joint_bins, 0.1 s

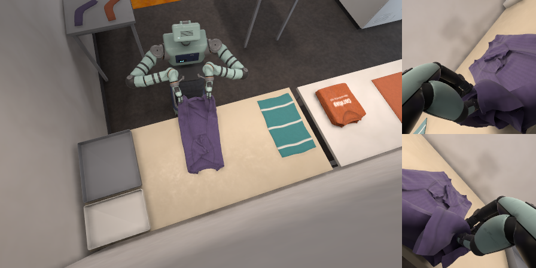R joints 91 65 -56 138 82 -111 120, 503 -108 162, 30 4 -95, 95 12 30, 0, tips 15 37 103, 18 50 106, 2 48 105. L joints 81 54 -44 138 88 -132 125, 500 103 163, 31 -2 -95, -95 8 -31, 0, tips 15 -37 102, 19 -51 106, 4 -49 105. Torso joints 137. Base. Camera 1237 -118 1430, -33 8 -94, 18 98 3

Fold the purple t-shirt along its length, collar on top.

128 128 129 124 127 130 124 1 128 128 128 128 128 128 128 128 128 126 125 133 122 128 130 121 0 128 128 128 128 128 128 128 128 128 128 128 128 128
